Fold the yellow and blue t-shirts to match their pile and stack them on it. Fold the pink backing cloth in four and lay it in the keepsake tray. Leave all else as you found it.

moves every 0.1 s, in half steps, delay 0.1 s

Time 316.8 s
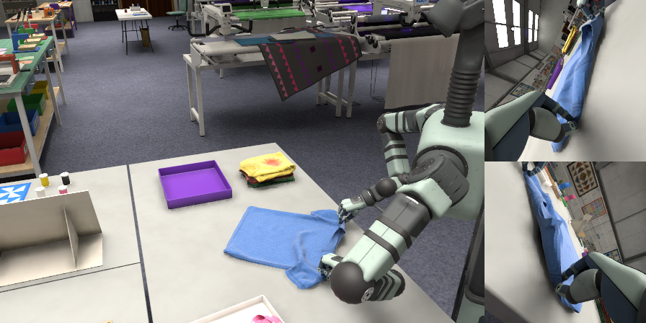C526 R588718571467593516406470483000t513532603i514544604m506538554r492536548e638641617 L559718497467593516550532420000t514468603i514455605m506463554r492464548e556655421

R507498496t500492501i498510501m500499506r500498506 L507500498t499509501i499491501m500500505r500502506e509506490
R507498498t500495501i499505501m500500504r500499504 L507498498t499505501i499494501m500500503r500500504e507504490
R507498496495496494500t500495500i499505500m500499503r500500502 L509498499498502493500t499507501i499495500m500500502r500499503e495488488
R508498494491492487500t500498500i500501500m500500502 L511500499495506484500t500504501i500499500
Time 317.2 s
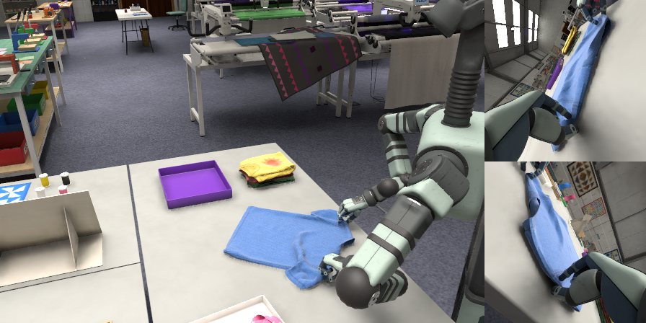C526 R590718571468593515406470483006t513526604i513553605m506536561r492534555e639642617 L560718497467593517550532419005t512473604i513447606m506463559r492467555e558656419

R511498491488492484500t500496500i500504500 L513500500493506481500t501508500i500496500m500500502
R514498490488494484500t500498500i500502500 L517498499493506481500t501505500i500499500m500500502
R516496488488492484500t500496500i500505500 L523498499493508481500t501509500i500496500
R519496487488492484500t500498500i500501500 L523496501495506482500t501505500i500499500
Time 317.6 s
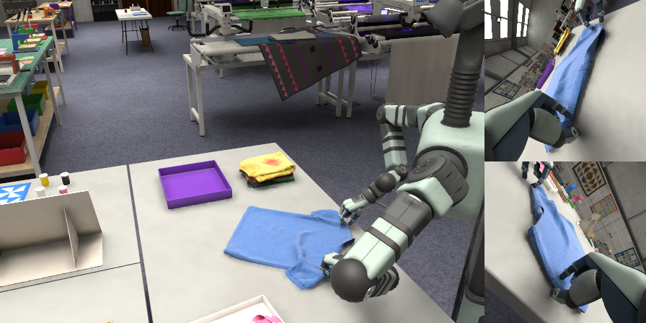C526 R592718568478597506404480479010t513523604i513555605m506536562r492534555e637633619 L563718497481597513549521416012t512479604i513444605m505464562r492466556e554649416

R519496485489492482500t500496500i500504500 L525496501495506482500t500504500i500496500
R519496485490492484500t500496500i500503500e494464505 L525498499495506484500t500501500
R513498491495496490500 L517498499495504488500t500499500
Lt500499500
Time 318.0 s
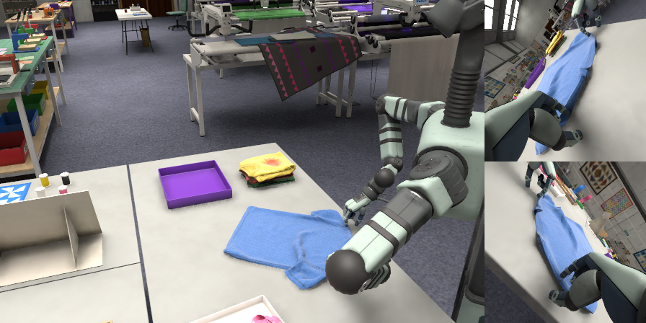C526 R596718566490599498404489475016t512519604i513560605m506536563r492534555e636625620 L568718497494599510548511413018t513483604i513440605m505464562r492466556e551643416

hold
hold
hold
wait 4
R502488499 L502490499
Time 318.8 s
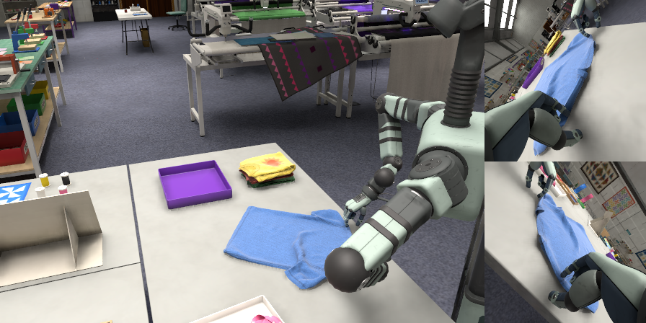C526 R596718565491600497404490475018t512518604i513560605m506536563r492534555e635624620 L569717497495599509548510413018t513482604i513440605m505464562r492466556e551642416

R502478499 L502480499
R502474499 L502476499
R502476501500502500500 L502476499500498500500
R489478507501506498500 L497478503498492499500
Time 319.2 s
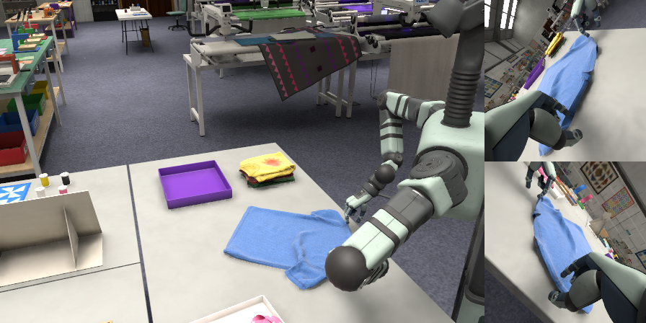C526 R596713565490600497404490475018t512518604i513560605m506536562r492534555e637621621 L569713497495599509548510413018t513482604i513440605m505464562r492466556e551640415

R474478515500512494500 L489480509497484497500
R457478524500516492500 L479480514495480494500
R444480533502516494500 L469478518495480496500
R439480534502514494500 L467480519495482496500e463448539
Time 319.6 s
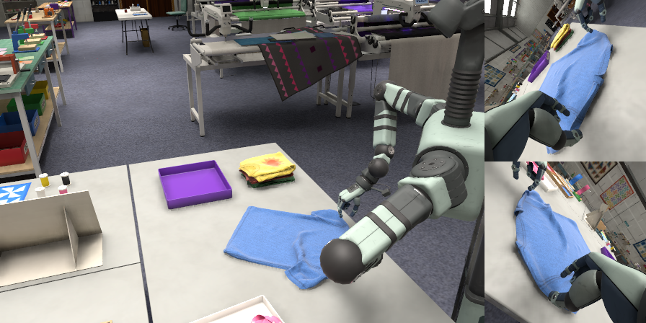C526 R589709570494600498401494484018t512518604i513560605m506536563r492534555e632612620 L565709499497600506558506419018t513482604i513440605m505464562r492466556e548637417

R442478532500514494500 L471484520495484496500e460446555
R448478528500514494500 L468484517495484496500
R452478521501512496500 L464480514495482496500
R456476514501514496500 L460478513495480496500
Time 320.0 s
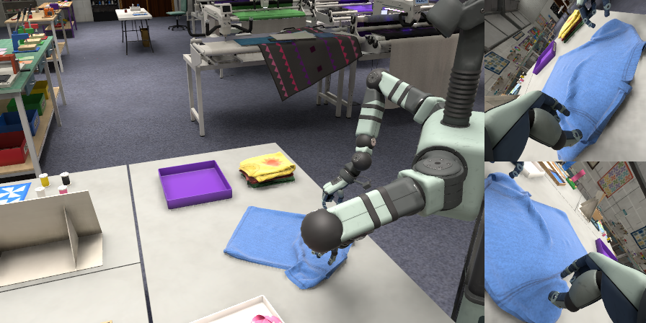C526 R577705576499600499400498494018t512518604i513560605m506536563r492534555e623599614 L557705504499600503568503426018t513482604i513440605m505464562r492466556e540626428

R462472507501518496500 L459474512494476498500
R466468500501524498500 L459470512496472499500
R470464495500526500500 L456464514498470499500
R473462492500526500500 L452460513498468499500
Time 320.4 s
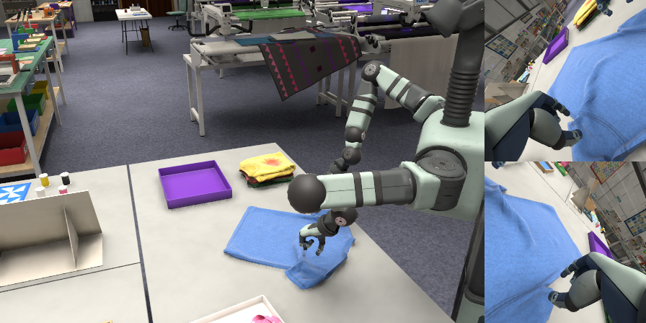C526 R568698578500600499400501509018t512518604i513560605m506536563r492534555e616591607 L548699507500600501580501440018t513482604i513440605m505464562r492466556e535615446

R476460490500526500500 L450454512500468500500
R477460493500524500500 L450454512500470500500e507446531
R487474496500516500500 L468470509500480500500e508454523
R497490497 L491488503e503482509
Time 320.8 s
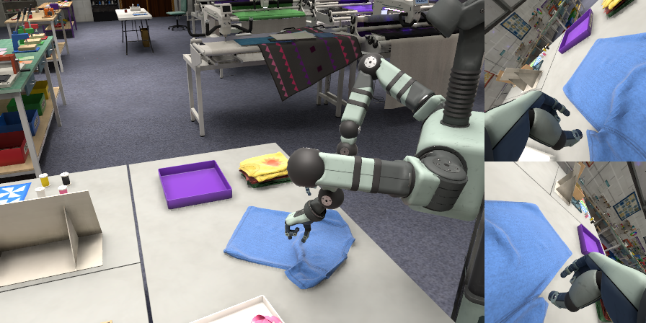C526 R563690576500600499404500527018t512518604i513560605m506536563r492534555e610582598 L537689510500600501591500459018t513482604i513440605m505464562r492466556e535603455

hold
hold
hold
B500498502
B500493507
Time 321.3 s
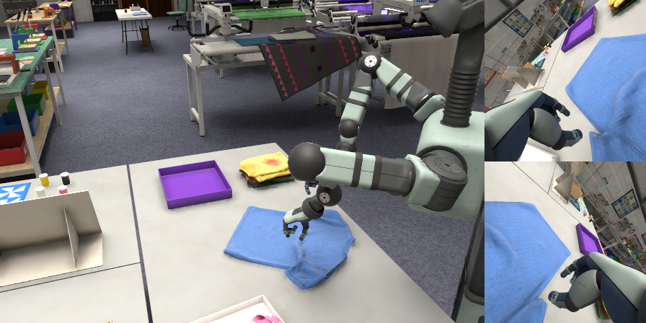C526 R563690576500600499404501528018t512518604i513560605m506536563r492534555e609581597 L536689510500600501592500460018t513482604i513440605m505464562r492466556e536601457

B500488512
B500483518
B500478523
B500473528
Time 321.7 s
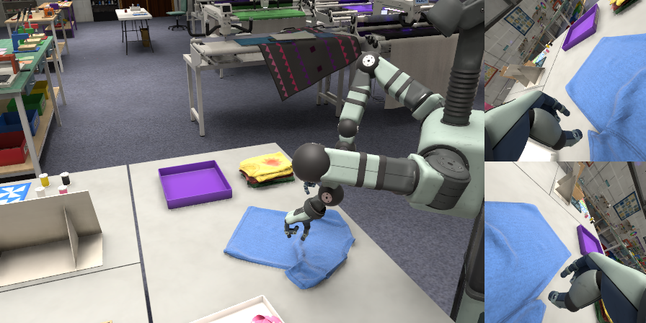C526 R562690577500600499403501525018t512518604i513560605m506536563r492534555e608581599 L538689510500600501593500464018t513482604i513440605m505464562r492466556e539601457

B500468532
B500464537
B500460542
B500455546
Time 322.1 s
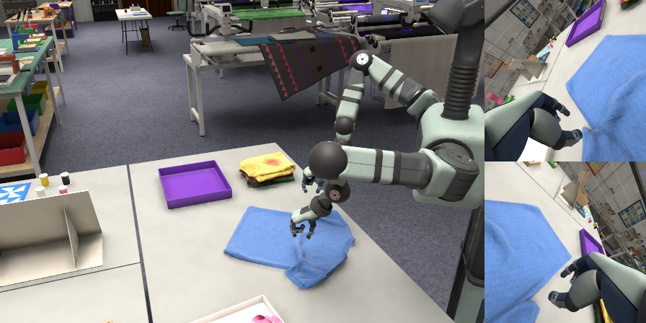C526 R560690581501600499401501515018t512518604i513560605m506536563r492534555e603581607 L542689512500600501596500473018t513482604i513440605m505464562r492466556e549601459

B501451550
B501448554
B501445558
B502442561
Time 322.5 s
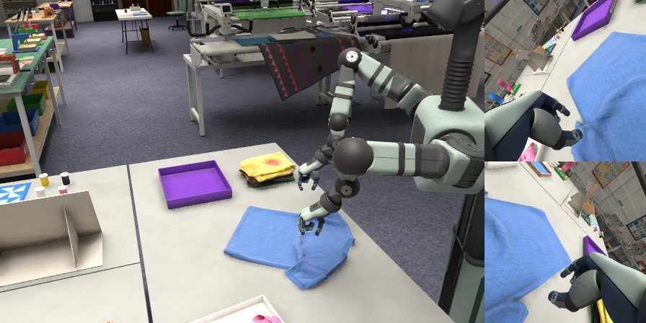C526 R556690586501600499400501500018t512518604i513560605m506536563r492534555e595581619 L550689515500600501599500488018t513482604i513440605m505464562r492466556e564601464

B502439563
B502437565
B502435568
B503433569
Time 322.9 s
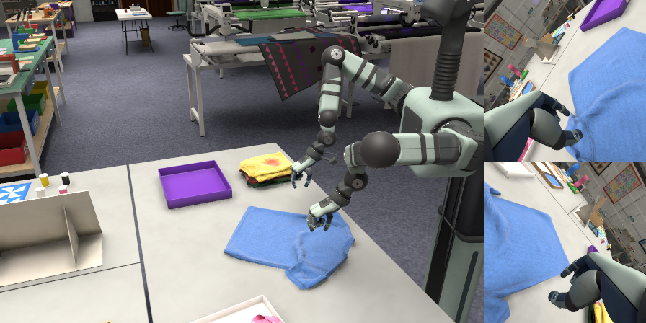C526 R551690591501600500402501481018t512518604i513560605m506536563r492534555e582581631 L557689520500600501600500507018t513482604i513440605m505464562r492466556e582601473

B503431571
B503431572
B502430573
B502430573
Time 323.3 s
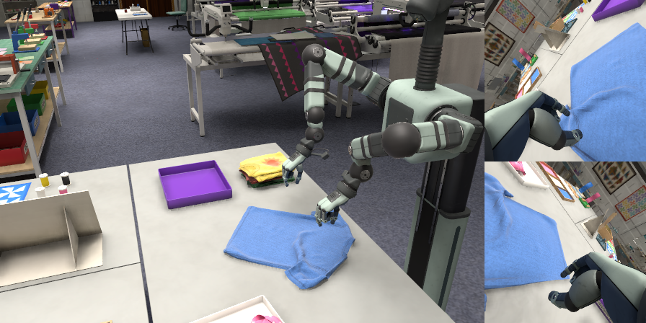C526 R543690596501600500408501460018t512518604i513560605m506536563r492534555e565581642 L565689528500600500596500528018t513482604i513440605m505464562r492466556e599601487

B503430572
B503431571
B502433570
R500500500 B502433570
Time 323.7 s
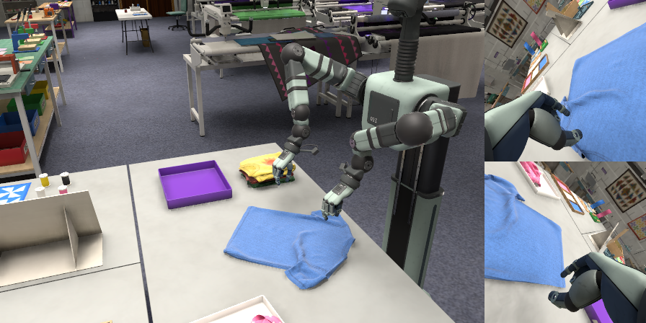C526 R534690599501600500419500441018t512518604i513560605m506536563r492534555e546581648 L570689538499600500587500549018t513482604i513440605m505464562r492466556e613601505

B503435568
B502437565
B502439563
B502442560
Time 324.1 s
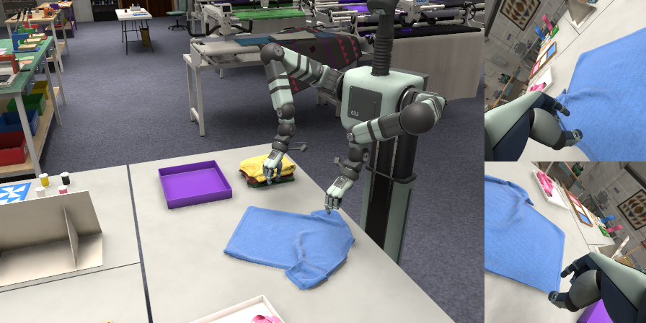C526 R525690600501600500434501425018t512518604i513560605m506536563r492534555e527581651 L574689548499600500575500566018t513482604i513440605m505464562r492466556e622601524

B501446557
B501449553
B501452549
B501456546
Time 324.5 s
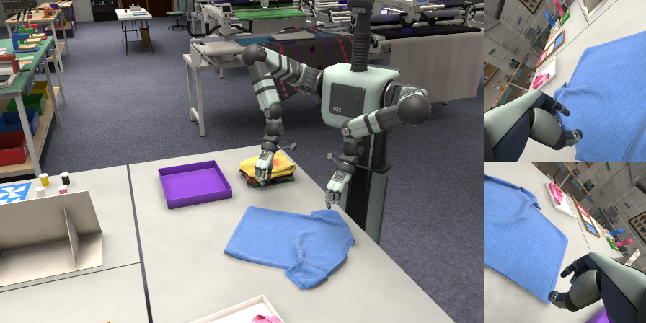C526 R518690599501600500448501415018t512518604i513560605m506536563r492534555e510581650 L575689557500600500562500578018t513482604i513440605m505464562r492466556e626601542

B500460542
B500465537
B500469532
B500474527
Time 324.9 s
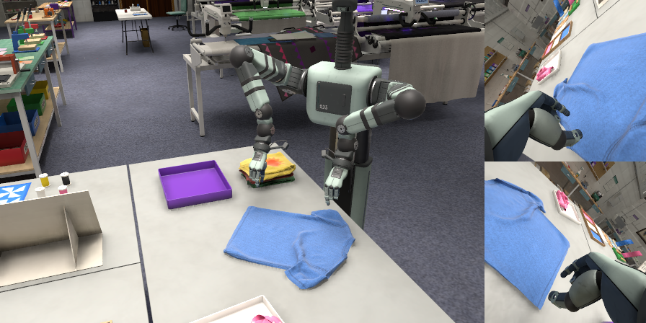C526 R512690598501600500459501409018t512518604i513560605m506536563r492534555e499581647 L574689563500600500552500586018t513482604i513440605m505464562r492466556e628601555

B500479522
B500484517
B500489512
B500494506
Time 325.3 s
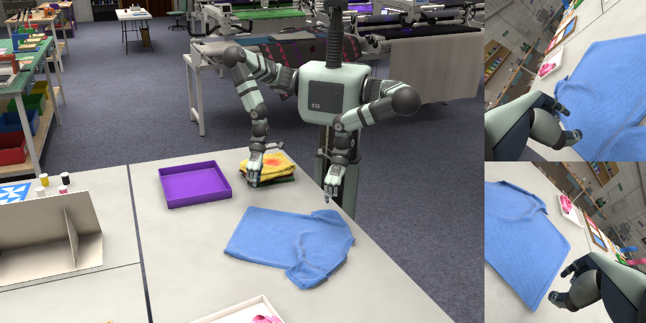C526 R510690597501600500466501406018t512518604i513560605m506536563r492534555e493581645 L574689566500600500546500589018t513482604i513440605m505464562r492466556e628601562

hold
hold
R499516504 L513518527
R493534508500502500500 L520538550e441508507
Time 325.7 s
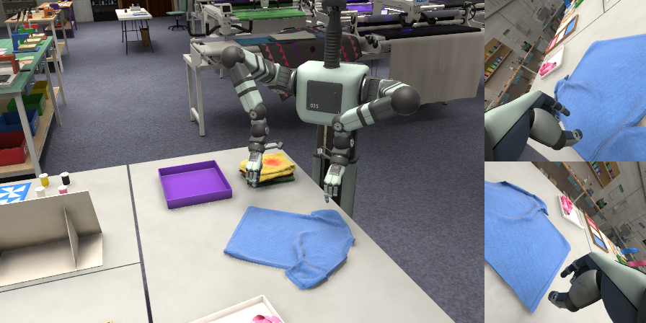C526 R509690597501600500467501406018t512518604i513560605m506536563r492534555e492581644 L574689567500600500545500589018t513482604i513440605m505464562r492466556e627601563

R490540512 L520544556e418500517
R491538510500502500500 L520540550e409500524
R493536508 L521538546e410512529
R498534506499502502500 L519536539e419516532
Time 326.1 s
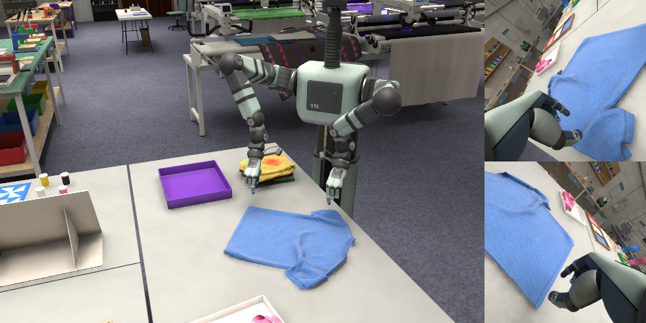C526 R508698598501600501466501406018t512518604i513560605m506536563r492534555e489588642 L578698577499600500545500589018t513482604i513440605m505464562r492466556e611602566

R500534506499504502500 L515534532e429520533
R501530504 L511534526e438522533
R499530502 L508532521e449526528
R498532501 L507530517e464530520
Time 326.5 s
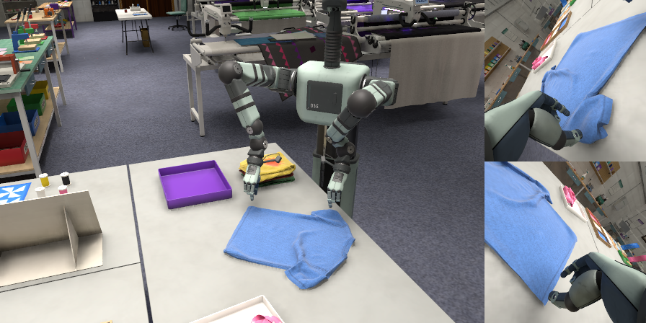C526 R507706599500600500464500407018t512518604i513560605m506536563r492534555e489595640 L581706584499600500545500589018t513482604i513440605m505464562r492466556e594606574

R500530500 L506528514
R502526501 L505528512500498500500
R504524501 L506526508
R504522501 L504522507
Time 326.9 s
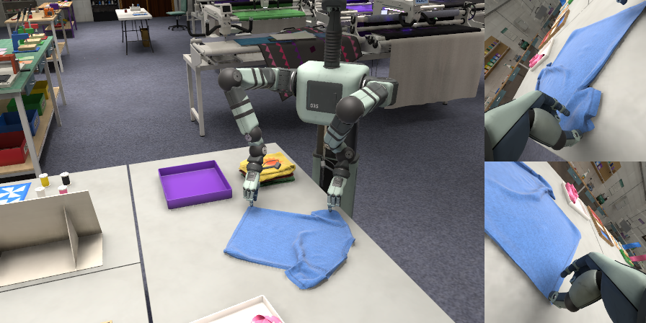C526 R507712599500600500464501407018t512518604i513560605m506536563r492534555e488601638 L582712587499600500544500590018t513482604i513440605m505464562r492466556e588613578

R504518501 L503516505
R502514501 L503514503
R501512502 L503512503
R502510501 L503512503
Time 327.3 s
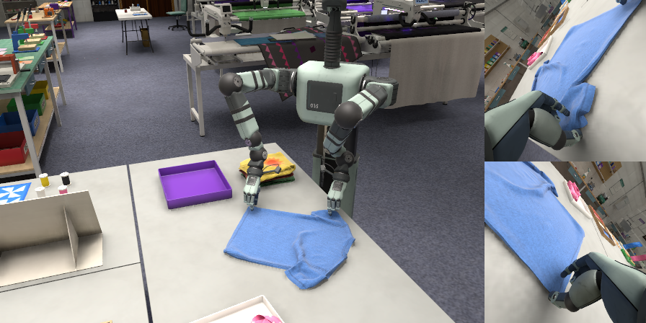C526 R507717599500600500464500407018t512518604i513560605m506536563r492534555e489605636 L582717587500600500544500590018t513482604i513440605m505464562r492466556e588618578

R502508501 L503510503
R502506501 L501506502
R502504501
L503504503i500499500
